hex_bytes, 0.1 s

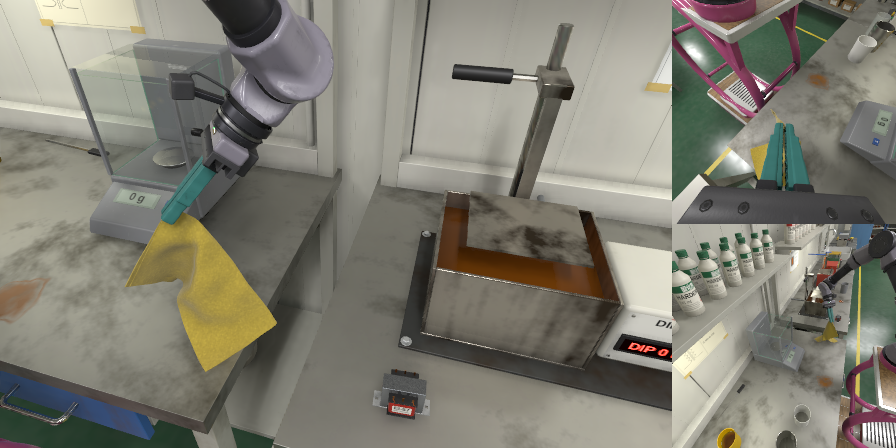R -216 329 457, -66 72 -20, -28 0 96, 3. Camera 556, 0 61 79, 100 0 0

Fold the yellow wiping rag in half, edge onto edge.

80B7987448B9822749F0B
